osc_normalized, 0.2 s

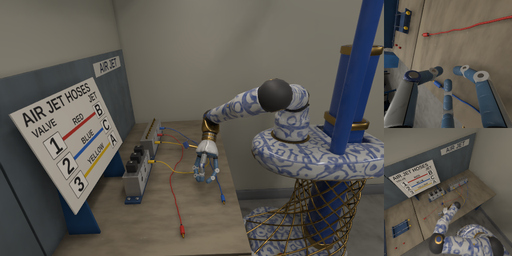R 455 207 56, 19 67 -72, -18 -70 -70, 24, tips 0 -20 146, 18 10 147, -17 10 147. Base. Camera 448 884 572, 5 -91 -41, -100 -3 -6

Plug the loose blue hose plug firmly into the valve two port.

[-0.174, 0.034, -0.029, 0.017, -0.004, 0.220, 0.66, 0.000, 0.000, 0.000, 0.000, 0.000, 0.000, 0.000, 0.000, 0.000, 0.000, 0.000, 0.000]
